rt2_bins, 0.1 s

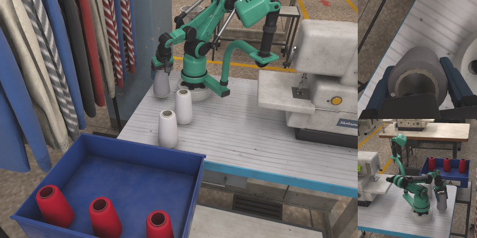R 136 -40 107, -2 -39 -92, -100 6 0, 54. Camera 537 800 610, -39 -68 -62, -86 51 -1

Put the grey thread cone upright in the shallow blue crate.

0 128 128 136 128 128 128 108
